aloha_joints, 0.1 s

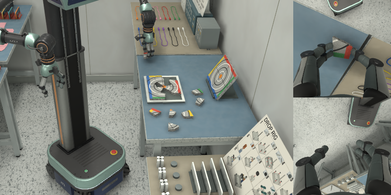R joints -39 53 137 40 -84 -65, 235 -320 165, 0 2 -100, -19 98 2, 70, tips 0 -44 146, 12 43 147, -12 43 147. L joints -56 53 117 33 -53 4, 156 400 48, 2 0 -100, -92 39 -2, 42, tips 0 30 145, 12 -29 147, -12 -29 147. Torso joints 929. Base. Camera 1447 -1023 1111, -54 60 -59, 73 69 4
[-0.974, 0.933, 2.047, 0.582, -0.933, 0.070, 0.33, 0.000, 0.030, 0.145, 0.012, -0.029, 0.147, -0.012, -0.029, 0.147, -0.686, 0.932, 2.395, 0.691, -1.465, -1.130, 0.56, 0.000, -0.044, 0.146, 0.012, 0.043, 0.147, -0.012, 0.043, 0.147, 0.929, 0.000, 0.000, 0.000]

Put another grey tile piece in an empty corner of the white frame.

[-0.812, 0.833, 2.074, 0.592, -1.128, -0.193, 0.22, 0.000, 0.020, 0.143, 0.012, -0.021, 0.145, -0.012, -0.021, 0.145, -0.689, 0.941, 2.395, 0.695, -1.459, -1.125, 0.56, 0.000, -0.044, 0.146, 0.012, 0.043, 0.147, -0.012, 0.043, 0.147, 0.928, 0.000, 0.000, 0.000]
